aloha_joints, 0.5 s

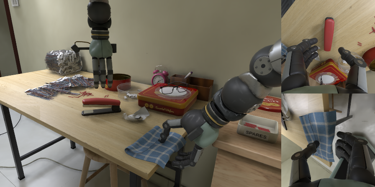R joints 87 30 -122 94 -24 12 -114, 519 -3 1, -1 60 -80, 0 -80 -60, 47, tips 0 -34 145, 23 32 147, 0 31 147, -23 32 147. L joints 108 42 -120 88 -73 13 4, 578 313 128, 0 1 -100, 64 77 0, 56, tips 0 38 145, 23 -36 147, 0 -36 146, -23 -36 146. Torso joints 629. Camera 105 -171 314, 79 52 -33, 56 -83 2
[1.877, 0.741, -2.086, 1.540, -1.278, 0.229, 0.076, 0.45, 0.000, 0.038, 0.145, 0.023, -0.036, 0.147, 0.000, -0.036, 0.146, -0.023, -0.036, 0.146, 1.523, 0.518, -2.135, 1.640, -0.412, 0.211, -1.996, 0.37, 0.000, -0.034, 0.145, 0.023, 0.032, 0.147, 0.000, 0.031, 0.147, -0.023, 0.032, 0.147, 0.629]

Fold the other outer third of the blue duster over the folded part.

[1.877, 0.741, -2.086, 1.541, -1.278, 0.229, 0.076, 0.45, 0.000, 0.038, 0.145, 0.023, -0.036, 0.147, 0.000, -0.036, 0.146, -0.023, -0.037, 0.147, 1.511, 0.515, -2.140, 1.632, -0.349, 0.233, -1.999, 0.38, 0.000, -0.034, 0.145, 0.023, 0.032, 0.147, 0.000, 0.032, 0.146, -0.023, 0.032, 0.147, 0.629]
